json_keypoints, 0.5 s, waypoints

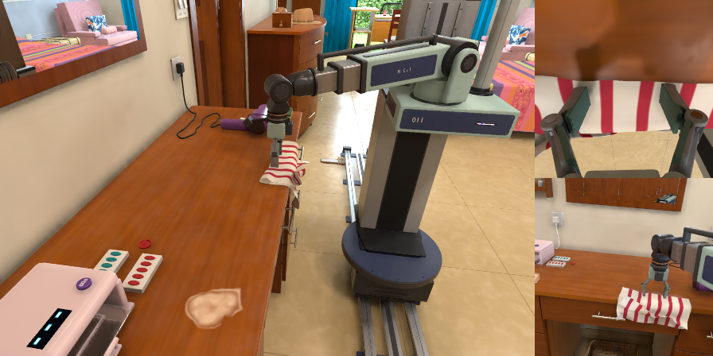R 278 -505 9, 0 0 -100, -100 -1 0, 77. Base. Camera 1211 -388 505, -85 -13 -52, -16 99 1
{"arm": {"points": [277.2, -504.0, 128.7, 326.3, -504.1, 8.8, 229.0, -505.0, 8.5]}, "base": [0.0, 0.0, 0.000]}

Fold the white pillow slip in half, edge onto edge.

{"arm": {"points": [271.3, -480.1, 125.6, 319.3, -479.5, 5.6, 222.8, -480.6, 5.7]}, "base": [-0.2, 0.0, 0.000]}
